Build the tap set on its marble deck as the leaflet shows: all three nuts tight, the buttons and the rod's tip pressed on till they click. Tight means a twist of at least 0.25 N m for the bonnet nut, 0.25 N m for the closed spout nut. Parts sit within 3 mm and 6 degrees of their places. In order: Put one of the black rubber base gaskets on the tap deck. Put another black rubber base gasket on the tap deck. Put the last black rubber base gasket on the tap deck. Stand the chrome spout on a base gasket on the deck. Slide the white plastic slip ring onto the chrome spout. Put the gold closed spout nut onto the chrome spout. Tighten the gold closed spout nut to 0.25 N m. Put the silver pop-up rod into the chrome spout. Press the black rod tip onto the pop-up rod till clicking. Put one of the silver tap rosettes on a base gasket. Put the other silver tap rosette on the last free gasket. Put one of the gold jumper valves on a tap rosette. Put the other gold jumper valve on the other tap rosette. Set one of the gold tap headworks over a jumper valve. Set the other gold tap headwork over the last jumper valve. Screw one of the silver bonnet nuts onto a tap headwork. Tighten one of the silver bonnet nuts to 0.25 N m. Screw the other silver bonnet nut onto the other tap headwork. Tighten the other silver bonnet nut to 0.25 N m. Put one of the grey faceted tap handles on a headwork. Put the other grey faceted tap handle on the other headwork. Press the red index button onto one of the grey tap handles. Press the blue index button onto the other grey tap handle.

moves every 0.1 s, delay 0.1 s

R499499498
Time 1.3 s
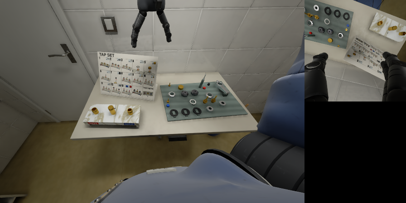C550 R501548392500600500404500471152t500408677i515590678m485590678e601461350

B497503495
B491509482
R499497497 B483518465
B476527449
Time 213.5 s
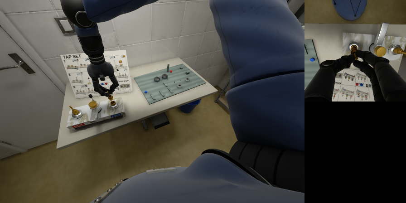C550 R440601357494600496406494466000t500490676i515509678m485504675e548486377

hold
R499499499
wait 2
R500500498
R501502497500500501500
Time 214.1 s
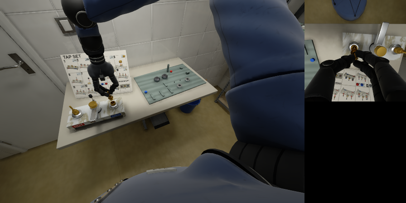C550 R440601357494600496406493467000t500490676i515509678m485504675e548486377

R501503496
R500503497499500502500
R499504497
R500505498
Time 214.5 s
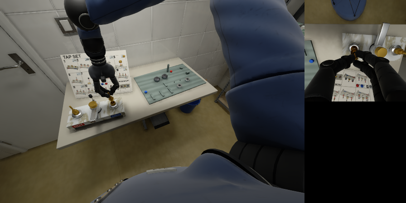C550 R441603356493600496406492467000t500490676i515509678m485504675e549488378

R499505498
R499505498
R499505499
R500505499
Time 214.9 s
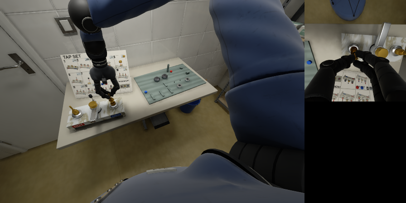C550 R441606356492600495406491467000t500490676i515509678m485504675e549490379

R500504499
R500504498
R499504498
R499505499
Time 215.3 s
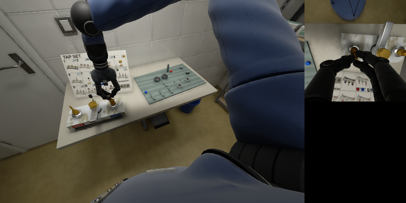C550 R441608356492600495406491467000t500490676i515509678m485504675e549492380

R499505499
R499505499
R499504498
hold
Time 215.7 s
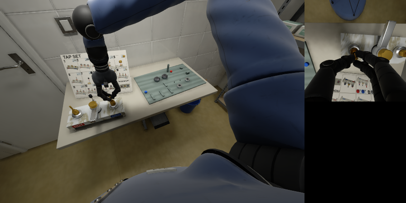C550 R441611356492600495406491467000t500490676i515509678m485504675e548494380

hold
hold
R500500499t500504498i500493497
Rt500501500i500498500m500499500
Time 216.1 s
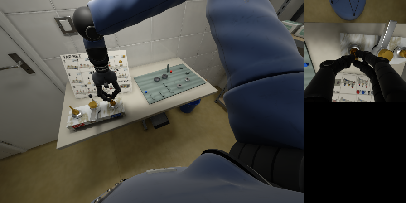C550 R441611356492600495406491467000t500490676i515509678m485504675e548494380

Rt500499500i500501500m500501500
Rt500497500i500502500m500503500
Rt500496500i500503500m500504500
R499499499t500494500i500506500m500507501
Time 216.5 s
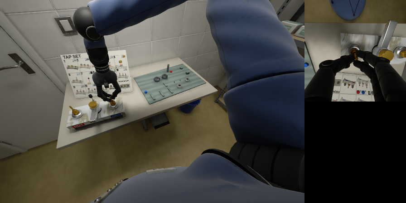C550 R441611356492600495406491467000t500487676i515511678m485505675e548494381

Rt500491500i500511499m500512501
Ri500509500m500511502
Ri500505500m500509502
hold
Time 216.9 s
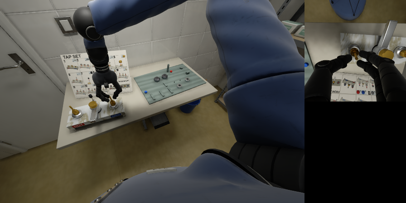C550 R441611356492600495406491467017t500479676i515520678m485516677e548494381

R499497499m500503501e500496498
R499490499e502493497
R499483498t500500501
R500480499
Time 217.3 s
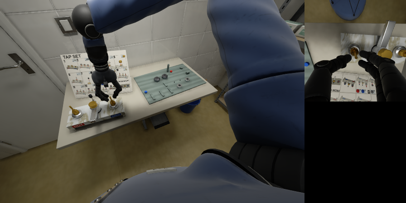C550 R441609356492600495406491467020t500478676i515521678m485520678e548492380

R504480501
R516483507
R530489514500498499500t500495500i500505500m500506500e534494497
R545497522500497499500t500486500i500514500m500514500e547499498
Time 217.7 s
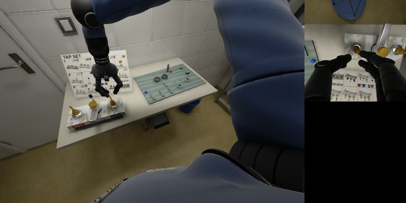C550 R445602358492600496406491467020t500478677i515521678m485520678e553488378

R552504525501496499500e553505499
R556510527501494499500e555510499
R557513527501492499500m500504500e554510496
R556514527501491499500e551510494
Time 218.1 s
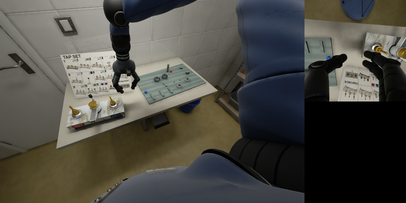C550 R467604369493600495409492460047t500464677i515534678m485533678e574489377

R557514527501490498500e550512493
R557513528502489498500e548512491
R556513528502489498500e546511489
R557513527502489498500e546510487
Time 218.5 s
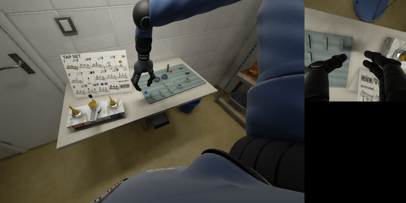C550 R491611380495600496416493446048t500464677i515535678m485534678e595494374

R556513527502489498500e543512487
R556513527502489498500e542514486
R557514527502489498500e541515485
R557514527502490499500e539516484
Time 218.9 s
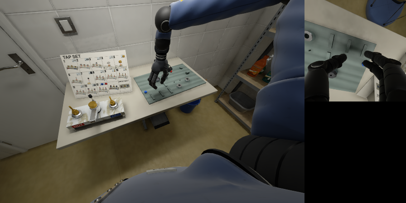C550 R514617392496600496426495433048t500464677i515535678m485534678e614498368

R557513528502491499500e538514483
R557513527501492498500e536514483
R555512526501494498500e532515484
R549511524501496499500e528514485
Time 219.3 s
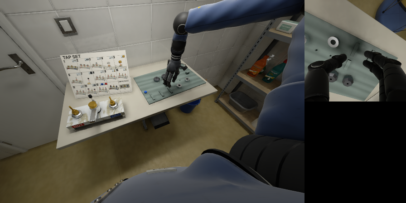C550 R538623404497600497435496424048t500464677i515535678m485534678e630504361

R542509520502497499500e521512488
R531506515e515508491
R519504509e509507495
R508501504
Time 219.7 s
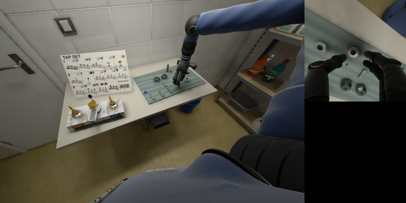C550 R554628412497600498438497422048t500464677i515535678m485534678e640509355

R502499500
hold
hold
hold
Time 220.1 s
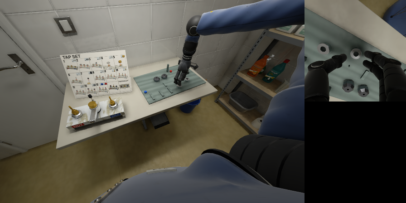C550 R556628412498600498438497422048t500464677i515535678m485534678e641509354

R498508498
R498517498499500500500
R498521498
R499517499
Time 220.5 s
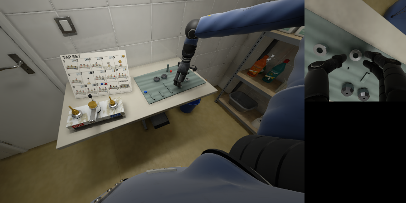C550 R555633412498600497438497422048t500464677i515535678m485534678e641511356

R500511498
R500506498t500505500i500496500m500495500
R499502499t500506500i500495500
Ri500495500m500495500
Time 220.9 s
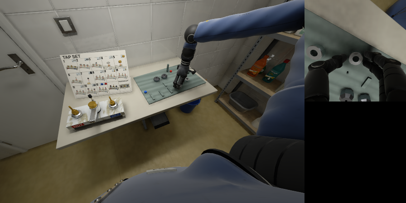C550 R555638412498600497438497422044t500466677i515533678m485532678e640514357

Rt500506500i500495500m500495500
Rt500506500i500495500m500495500
Rt500501500i500495500m500495500
Rt500502500i500499500m500499500
R499497499t500509497i500494498m500494498
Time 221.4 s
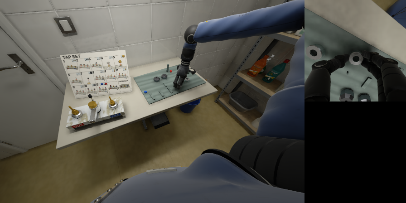C550 R555638412498600498438497422034t500471677i515528678m485528679e640514357

R499496499t500518494i500489497m500488496
R499491499t500523491i500485495m500483494e499495499
R498486498t500521492i500485495
R487485493t500521492i500483494
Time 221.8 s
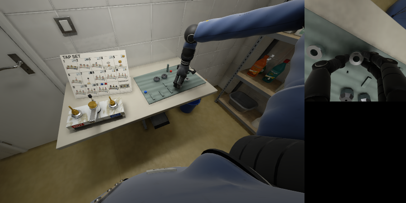C550 R555637412498600497438497422031t500474676i515527678m485527678e640513357

R473487487500498499500m500483495
R459486481500495499500i500484495
R450483477500492500500e471486516
R445482474500488500500e467483517
